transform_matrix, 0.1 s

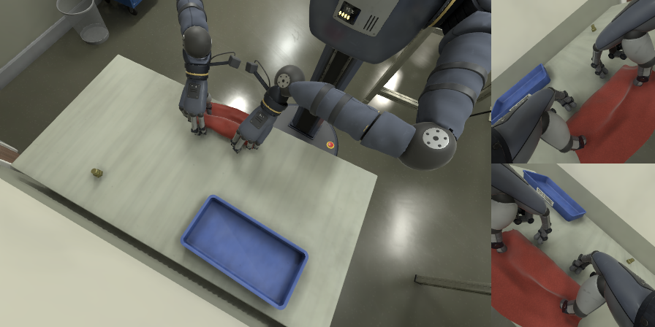R 483 -241 896, -1 10 -99, 95 32 3, 58, tips 14 10 124, 24 83 125, 6 84 125, -10 40 66, -21 39 59. L 465 -106 896, 0 -11 -99, -99 14 -2, 58, tips 14 -10 125, 23 -83 125, 7 -83 125, -10 -41 66, -21 -39 59. Camera 756 48 1536, -33 -16 -93, -54 84 5
right matrix: -0.325 0.946 -0.008 0.483 0.940 0.324 0.105 -0.241 0.102 0.027 -0.994 0.896; gripper: 0.058; thumb: 0.014 0.010 0.124; index: 0.024 0.083 0.125; middle: 0.006 0.084 0.125; ring: -0.010 0.040 0.066; little: -0.021 0.039 0.059
left matrix: -0.139 -0.990 0.004 0.465 -0.985 0.138 -0.105 -0.106 0.104 -0.019 -0.994 0.896; gripper: 0.058; thumb: 0.014 -0.010 0.125; index: 0.023 -0.083 0.125; middle: 0.007 -0.083 0.125; ring: -0.010 -0.041 0.066; little: -0.021 -0.039 0.059

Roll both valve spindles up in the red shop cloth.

right matrix: -0.325 0.946 -0.007 0.481 0.940 0.324 0.105 -0.242 0.102 0.027 -0.994 0.896; gripper: 0.046; thumb: 0.015 0.020 0.124; index: 0.024 0.074 0.125; middle: 0.006 0.076 0.125
left matrix: -0.139 -0.990 0.004 0.464 -0.985 0.138 -0.105 -0.106 0.104 -0.019 -0.994 0.896; gripper: 0.046; thumb: 0.015 -0.018 0.125; index: 0.023 -0.075 0.125; middle: 0.007 -0.074 0.125
